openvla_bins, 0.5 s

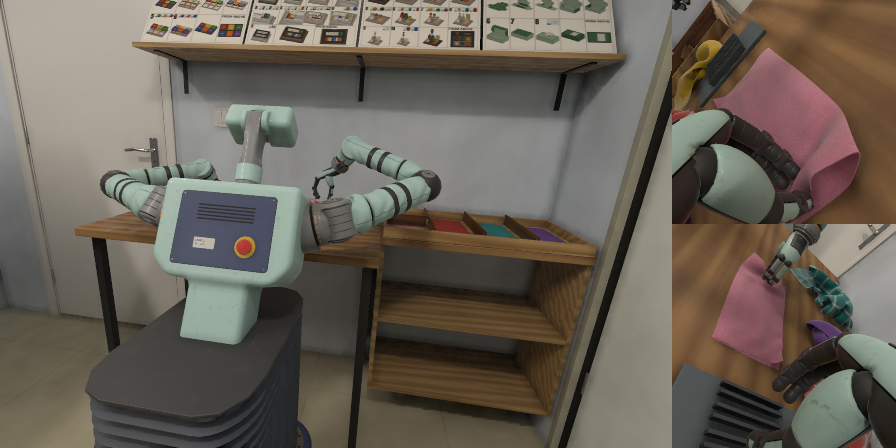R -46 -98 1184, -6 96 27, -87 -18 45, 35, tips 13 16 104, 17 63 105, 3 63 105. L -418 -21 1278, -6 96 27, -99 -8 8, 11, tips 13 -27 104, 17 -50 105, 4 -52 105. Base. Camera 1158, 6 -96 -27

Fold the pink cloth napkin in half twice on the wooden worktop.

128 128 128 128 128 128 111 128 128 128 128 128 128 128 128 128 129 128 128 128 128 128 0 129 117 125 128 135 126 128 131 126 128 128 128
